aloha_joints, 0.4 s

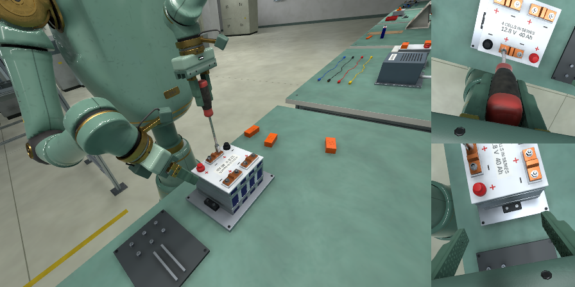R joints 6 20 -9 115 98 -128 -17, 346 -170 200, 1 50 -86, 100 -1 0, 94. L joints 115 2 -122 121 -105 63 -81, 291 3 306, 8 0 -100, 6 -100 0, 30. Torso joints 516. Base. Camera 680 -335 504, -61 55 -57, 73 66 -15
[2.003, 0.040, -2.133, 2.103, -1.835, 1.105, -1.422, 0.27, 0.098, 0.351, -0.149, 2.001, 1.704, -2.234, -0.296, 0.86, 0.516, 0.000, 0.000, 0.000]

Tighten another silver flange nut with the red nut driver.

[2.052, 0.023, -2.179, 2.111, -1.788, 1.018, -2.131, 0.18, 0.099, 0.351, -0.150, 2.001, 1.704, -2.234, -0.294, 0.86, 0.516, 0.000, 0.000, 0.000]
